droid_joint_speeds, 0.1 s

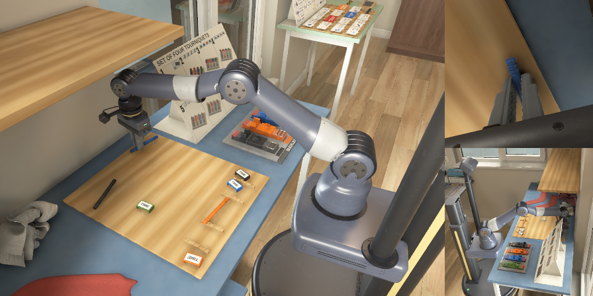R joints -6 65 29 0 86 116, 708 71 20, 0 0 -100, 94 -34 0, 10. Torso joints 325. Base. Camera 138 769 698, 28 -73 -63, -93 -37 0

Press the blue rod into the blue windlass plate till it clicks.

[-0.01, -0.07, -0.02, 0.00, 0.08, 0.01, 1.00, 0.001, 0.000, 0.000, 0.00]
